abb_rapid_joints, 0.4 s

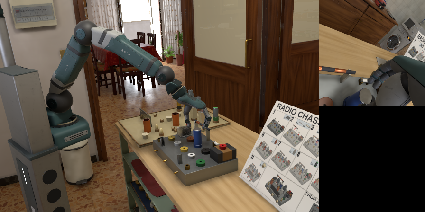R joints 60 27 98 17 0, 376 -525 964, 0 0 -100, 49 -87 0, 44, tips 15 17 124, 21 76 125, 4 76 125. Torso joints 582. Base. Camera -462 -1239 1422, 64 70 -32, 72 -69 -8
MoveAbsJ [60.4,27.4,98.2,17.3,0.4], vmax, fine, tool0;
g_MoveTo 44.3;
Set_thumb [14.8,16.9,124.1];
Set_index [21.0,76.2,125.2];
Set_middle [3.6,76.1,125.4];
Set_torso [581.6];
Set_base [0.0,0.0,0.0];

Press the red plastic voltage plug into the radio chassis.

MoveAbsJ [54.6,22.8,100.1,20.0,0.0], vmax, fine, tool0;
Set_thumb [14.9,16.8,124.2];
Set_index [21.0,76.1,125.2];
Set_middle [3.6,76.0,125.4];
